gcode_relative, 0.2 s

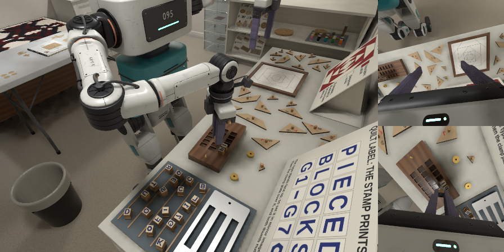R 428 -99 866, 0 0 -100, 80 -60 0, 18. L 339 340 1037, 0 0 -100, 0 100 0, 128. Base. Camera 691 -540 1387, -49 56 -67, 77 63 -4

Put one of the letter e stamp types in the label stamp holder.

T1 G91 G1 X4.0 Y11.3 Z0.8 A0.0 B-0.1 C7.9 S12.2
